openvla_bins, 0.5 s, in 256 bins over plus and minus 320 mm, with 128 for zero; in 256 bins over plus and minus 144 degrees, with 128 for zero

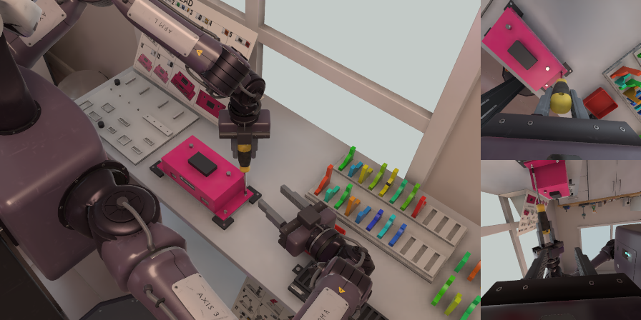R 71 79 970, -62 -57 54, -78 45 -43, 50. L 10 -18 1108, 1 63 78, 100 -1 0, 31. Base. Camera 1038, 0 -63 -77

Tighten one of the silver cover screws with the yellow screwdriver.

128 128 128 128 128 128 117 129 127 129 128 163 171 0 128 128 128
